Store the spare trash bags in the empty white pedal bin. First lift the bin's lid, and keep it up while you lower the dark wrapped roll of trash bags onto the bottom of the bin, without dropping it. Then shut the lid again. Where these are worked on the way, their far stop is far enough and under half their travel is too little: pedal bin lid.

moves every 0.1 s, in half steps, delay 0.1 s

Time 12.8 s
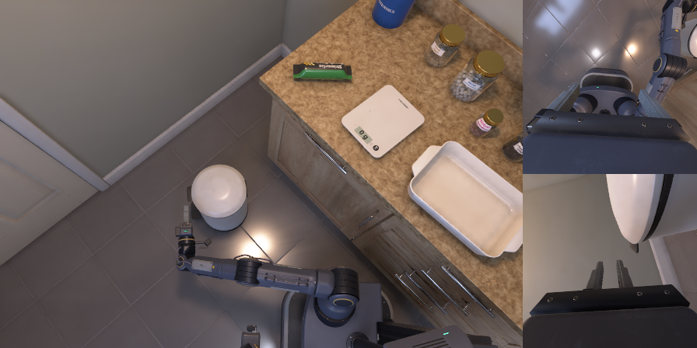C572 R424889343492504600489599495024e492841272 L494791214500600500504500600110e545764164

R502538499e500542500 L502540499e500540500
R500540500e500546500 L502544499e498544501
R500532500e500536500 L503534500e498540501
R500518500 L503518500e498526501
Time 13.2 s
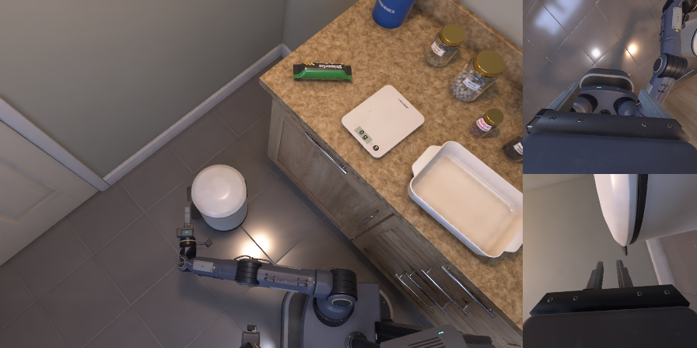C572 R424896342492504600489599495024e492848272 L494798214500600500504500600110e545771164

L502504499
hold
hold
hold
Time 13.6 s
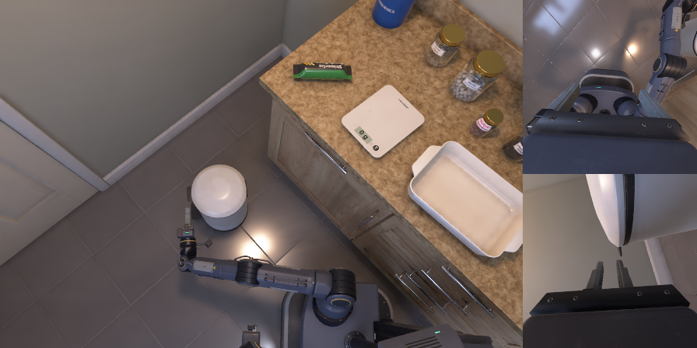C572 R424898343492504600489599495024e492851272 L495801214500600500505500600110e545774164

R498520528500496494500
R495540556503494487500
R494544570503494487500
R493530566502494490500
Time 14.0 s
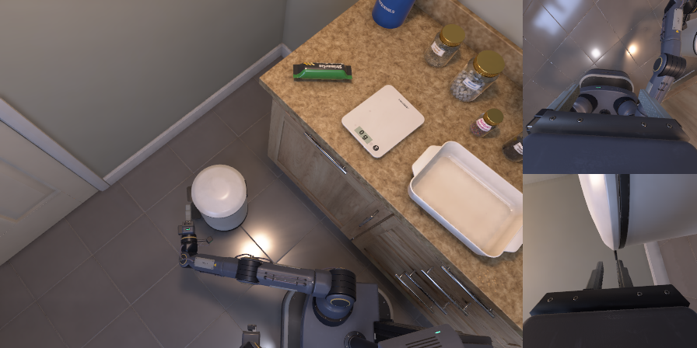C572 R424901347490504599492600495024e493856275 L495801214500600500504500600110e545774164

R494512558
R492500543
R494494524
R499494508500500503500
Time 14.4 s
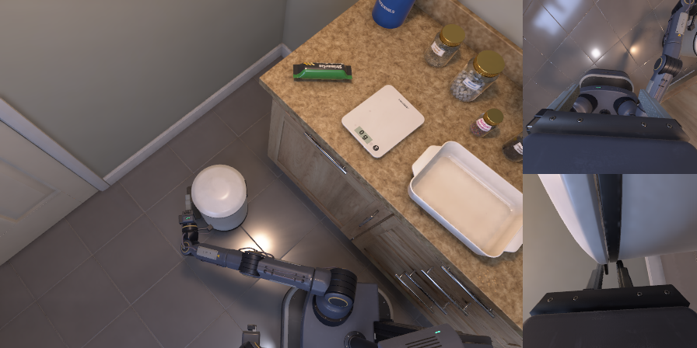C572 R422906360488503599498600497024e495868282 L495801214500600500504500600110e545774164

R503476500499500508500
R506456500499502517500
R508434501498506525500
R513424500496508529500
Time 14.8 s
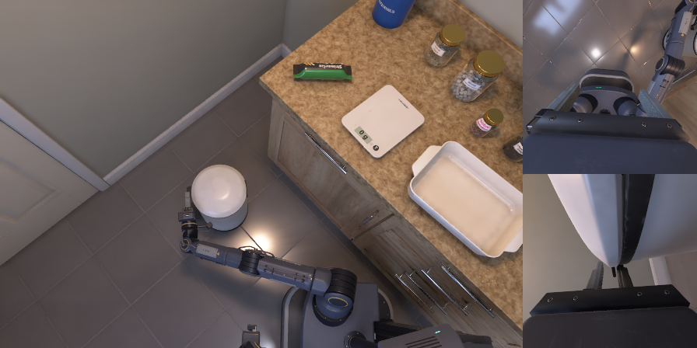C572 R422902362488503599492600496024e495863282 L495801214500600500504500600110e545774164

R520414502496508532500
R525408502497506534500
R534408503497506537500e514398504
R539412503497506537500
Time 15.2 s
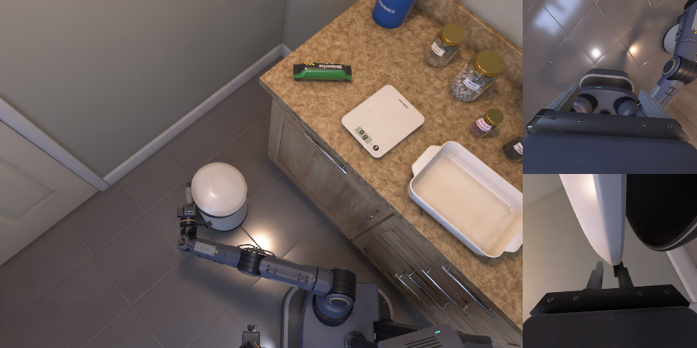C572 R425886362492503600469595494024e495845281 L494801214500600500504500600110e545774164

R546420505496506535500
R550420507494506536500
R555424509494504536500
R560424510497504537500
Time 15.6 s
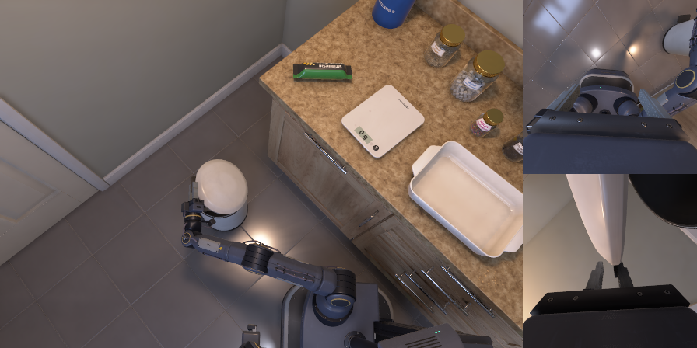C572 R434869363495505600445583493024e500824282 L495801214500600500504500600110e545774164

R569432510497504537500
R576438509494504536500
R580442511494504536500
R583448512496506535500
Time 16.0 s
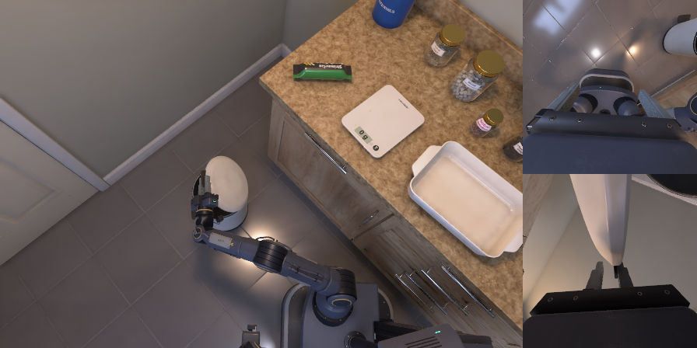C572 R449854365495508600424565491024e511805282 L495801214500600500504500600110e545774164

R586454512496506535500
R590460514496504535500e575442518
R598466514494504536500
R605472513494504536500
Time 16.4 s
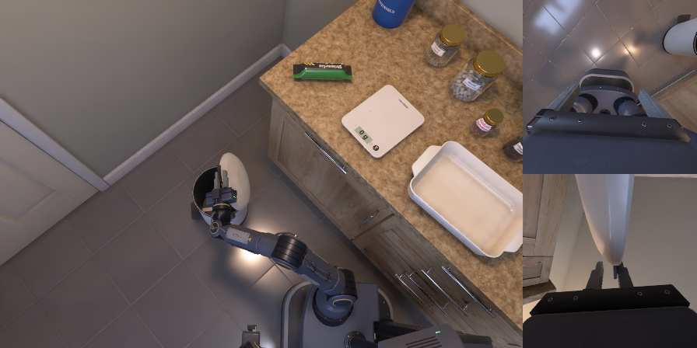C572 R466845368496510599410543492024e526791284 L495801214500600500504500600110e545774164

R607482512494504536500
R600492510494504534500
R565496506495504519500
R523498502
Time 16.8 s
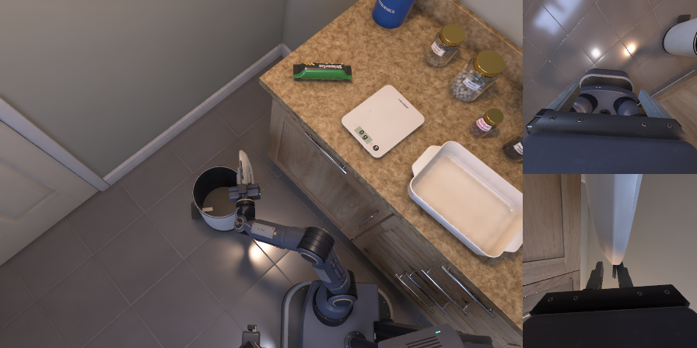C572 R488841370495513599402517492024e545781288 L495801214500600500504500600110e545774165

hold
hold
hold
hold
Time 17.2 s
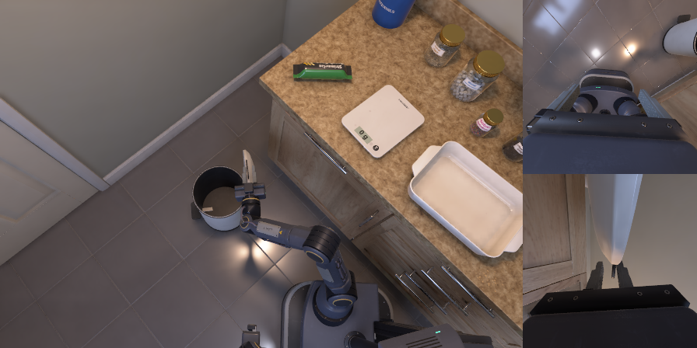C572 R491841371495514599401515493024e547780288 L495801214500600500504500600110e545774165

R502496499
hold
R502496499
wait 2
R500496497501500502540
R502496499501500502540
R502498499500500500540
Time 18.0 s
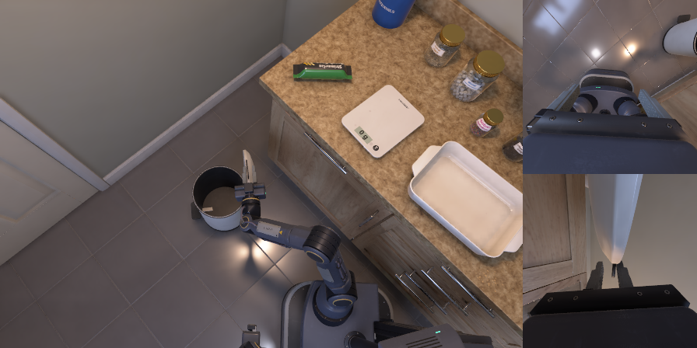C572 R491841371495514599401515493024e547780288 L495801214500600500504500600110e545774164

R502498499500500500540
R502498499500500500540
R502498499500500500533
hold
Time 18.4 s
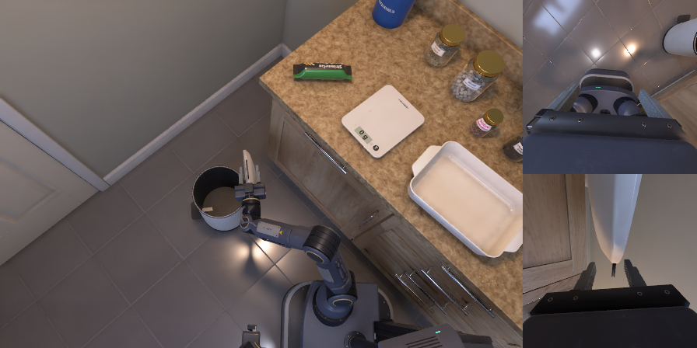C572 R491841371495514599401515493059e547780288 L495801214500600500504500600110e545774164

hold
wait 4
R502496499 L502498499
R502492499e498494501 L502494499e500494500
R500484497e498486501 L502486499e500486500
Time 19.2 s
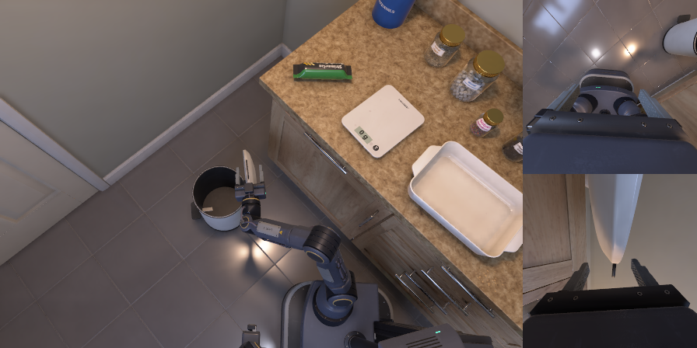C572 R491841371495514599401515493078e547780288 L495801214500600500504500600110e545774165

R502478499e497480500 L502478499e500478500
R502472499e497474500 L502474499e500474500
R502466499e498468501 L502466499e500468500
R500460500e498462501 L502462499e500462500
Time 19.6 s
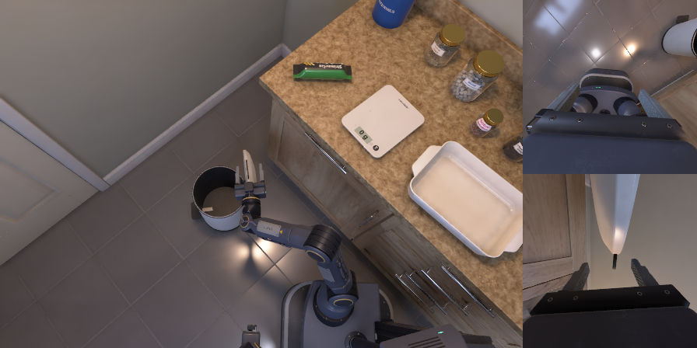C572 R491836371495514599401515493078e547776288 L495797215500600500504500600110e545770165

R502454499e500458500 L502456499e500458500
R502446499e504454499 L502448499e497456503
R502442499e507454499 L502442499e497458505
R502448499e503454500 L500448497e498458504
